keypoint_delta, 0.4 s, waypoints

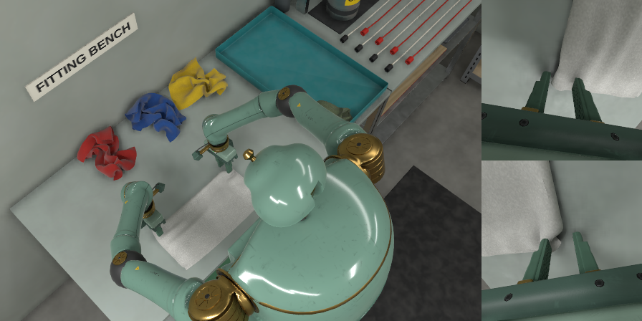R -46 1544 853, 13 98 -12, -72 18 68, 32. L -268 1546 621, 13 98 -12, 72 -18 -68, 32. Base. Camera 2330, 1 87 49, 100 -1 0

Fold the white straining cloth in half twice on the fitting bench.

R497494503482509518480498519 L499494501480508518479497519 B500500500
